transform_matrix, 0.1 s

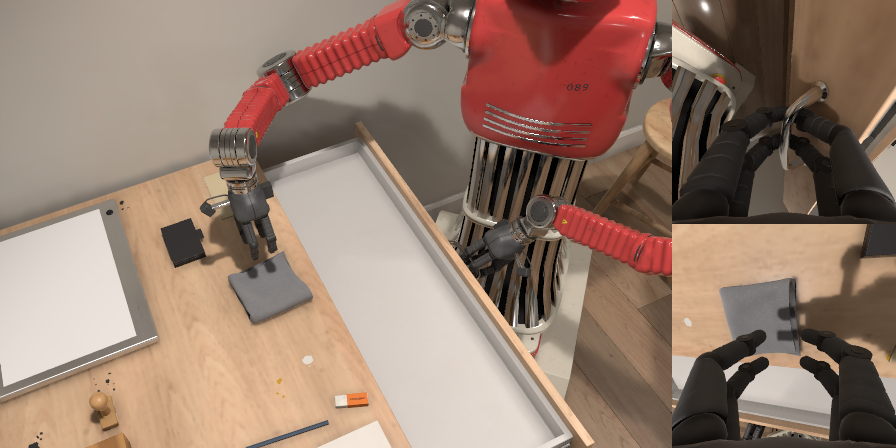R 478 -473 716, 13 13 -98, -69 -70 -18, 38, tips 18 -27 147, 18 27 147, -18 27 146, -18 -27 146. L 262 -63 534, 20 -56 -80, 58 -59 56, 0, tips 19 8 145, 18 -1 144, -18 -2 145, -18 4 146. Camera 1215 30 1793, -59 -26 -76, -35 93 -4
right matrix: 0.713 -0.690 0.125 0.478 -0.702 -0.701 0.128 -0.473 -0.001 -0.179 -0.984 0.716; gripper: 0.038; thumb: 0.018 -0.027 0.147; index: 0.018 0.027 0.147; middle: -0.018 0.027 0.146; ring: -0.018 -0.027 0.146
left matrix: 0.786 0.584 0.203 0.262 0.581 -0.586 -0.564 -0.063 -0.211 0.561 -0.800 0.534; gripper: 0.000; thumb: 0.019 0.008 0.145; index: 0.018 -0.001 0.144; middle: -0.018 -0.002 0.145; ring: -0.018 0.004 0.146

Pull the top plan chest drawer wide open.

right matrix: 0.712 -0.690 0.126 0.477 -0.702 -0.701 0.127 -0.473 0.000 -0.179 -0.984 0.716; thumb: 0.018 -0.028 0.147; index: 0.018 0.028 0.147; middle: -0.018 0.027 0.147; ring: -0.018 -0.028 0.147
left matrix: 0.788 0.594 0.164 0.225 0.568 -0.598 -0.565 -0.025 -0.237 0.538 -0.809 0.537; thumb: 0.019 -0.014 0.132; index: 0.018 0.026 0.125; middle: -0.018 0.029 0.123; ring: -0.018 -0.029 0.123
